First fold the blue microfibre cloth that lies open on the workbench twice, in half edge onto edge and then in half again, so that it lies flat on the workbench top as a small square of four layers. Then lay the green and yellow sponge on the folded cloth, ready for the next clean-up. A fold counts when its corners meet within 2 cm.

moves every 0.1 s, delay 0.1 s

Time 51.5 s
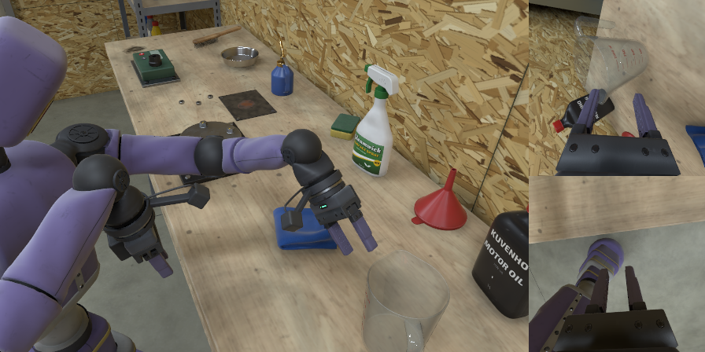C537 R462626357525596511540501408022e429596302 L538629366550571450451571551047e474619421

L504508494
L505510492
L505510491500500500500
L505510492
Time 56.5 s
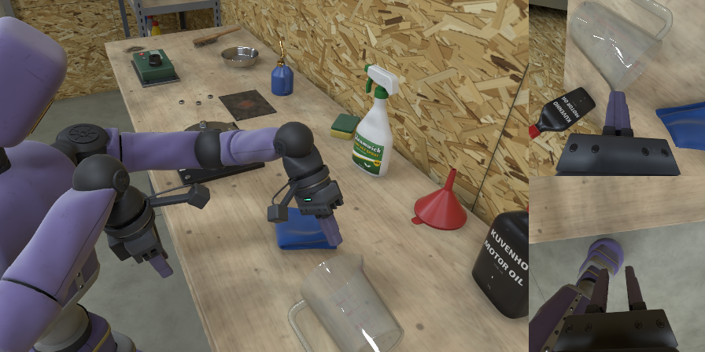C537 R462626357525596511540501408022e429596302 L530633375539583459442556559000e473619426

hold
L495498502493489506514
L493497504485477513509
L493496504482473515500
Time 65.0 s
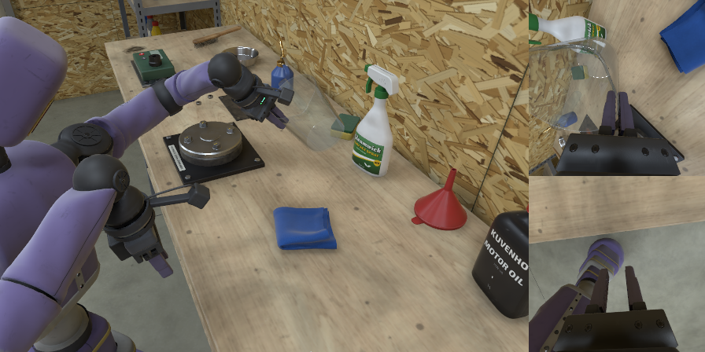C537 R462626357525596511540501408022e429597302 L510618454562573529448566445004e437607470

L503506552518499497500
L509507549517500496500
R499500499 L516507543514501493500e498502501
L522507538510501490500
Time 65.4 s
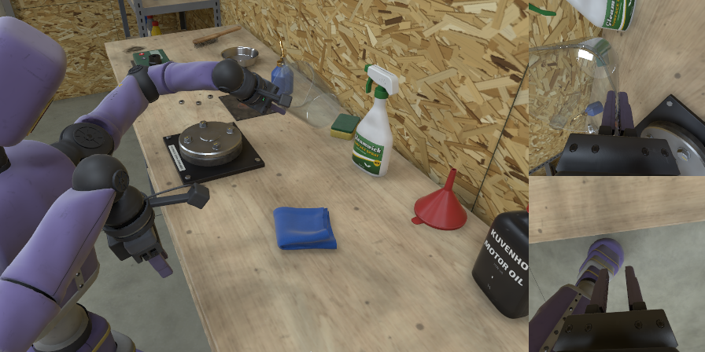C537 R462626357525596511539501408022e429597302 L514622477565560546452580464004e430604472

L527507532507502489500
L530507527507503490500
L531506525507502489500
L531506524507502489500
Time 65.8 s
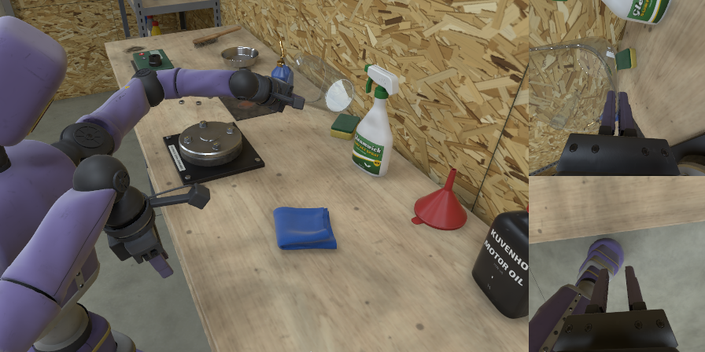C537 R462626357525596511540501408022e429597302 L527626491575545549463589475004e436608470

L531505523507502489500
L530506522506502490500
L522505517505502492500
L513502510504501494500
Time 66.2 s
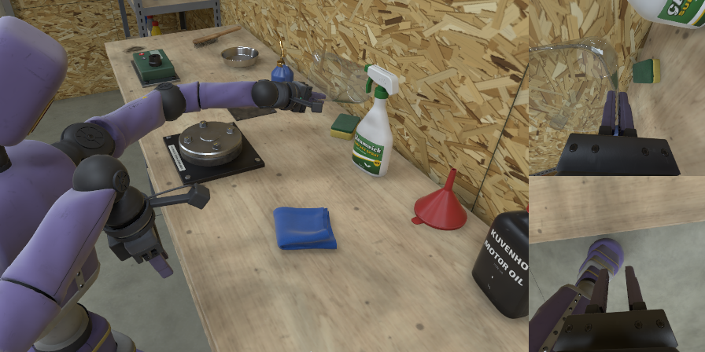C537 R462626357525596511539501408022e429597302 L541629501582529550475596484004e448616464

L505500504
hold
hold
hold
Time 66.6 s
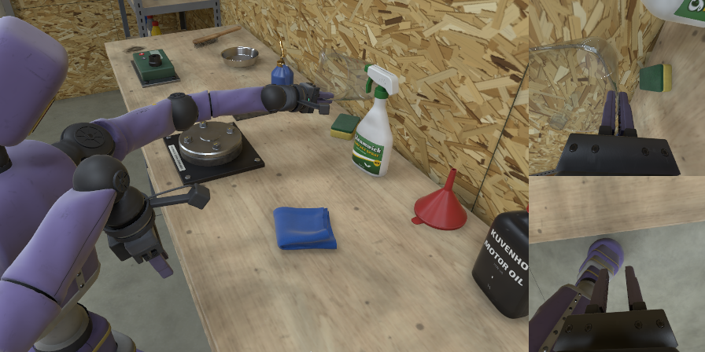C537 R462626357525596511539501408022e428597302 L544630503583525550479597487004e450617462

hold
hold
L497498498501500499500
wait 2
L497499498
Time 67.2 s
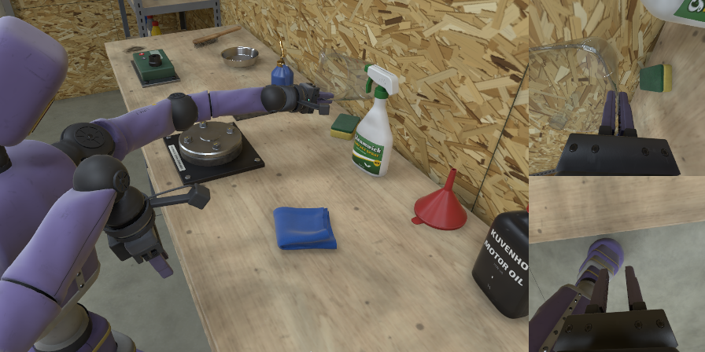C537 R462626357525596511539501408022e429597302 L544630503583524550479597487004e450617462

R499505499e505510502 L497504498e503507498
R499513499e508523503 L498512498e504517497
R499520499e509531503 L498520498e504525497
R499524499e508531502 L498523498e504525497
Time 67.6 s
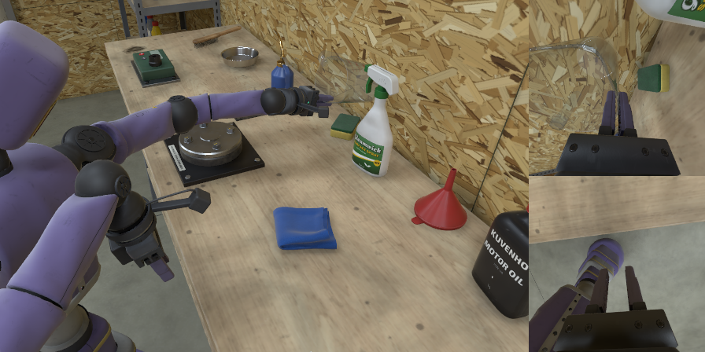C537 R462631357525596511540501408022e431605302 L544634503583524550479597487004e450623462

R498520500e506525502 L497518499e503521498
R497517500e506523502 L496516499e503521499
R497517499e506524502 L496517498e503522499
R498516499e506523503 L497515498e503521498
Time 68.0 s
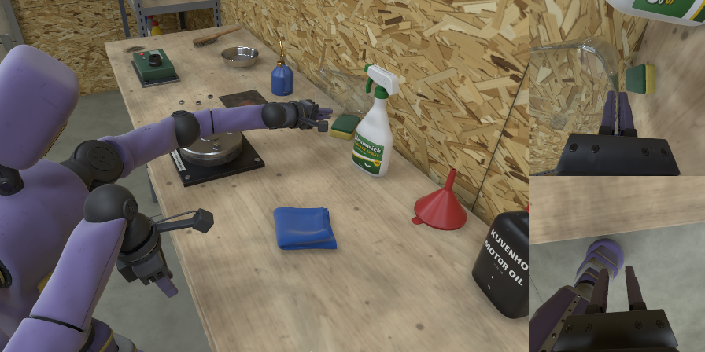C537 R462640357525596511539501408022e433616302 L544643503583525550479597487004e450631463

R498512500e506519503 L497510499e503518499
R498505500e505512504 Le502513499
L496498499
hold
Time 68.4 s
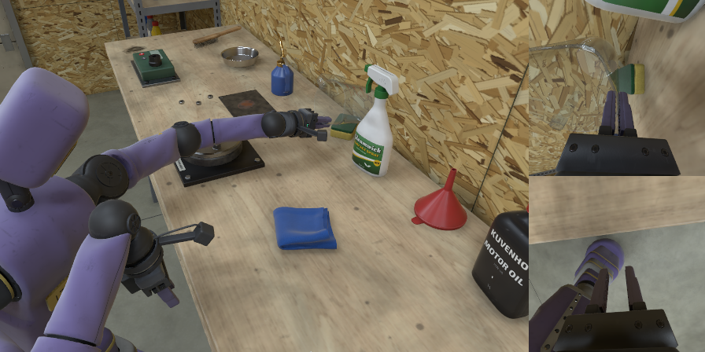C537 R462644357525596511540501408022e434621303 L544647503583525550479597487004e450636463

hold
hold
L503504500
L508508501
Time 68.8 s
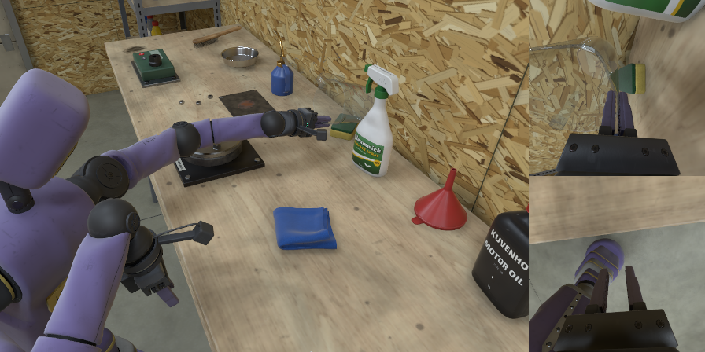C537 R462644357525596511539501408022e434621303 L544647503583524550479597487004e451637462

L507510500
L503509498
L498506498
L495503499
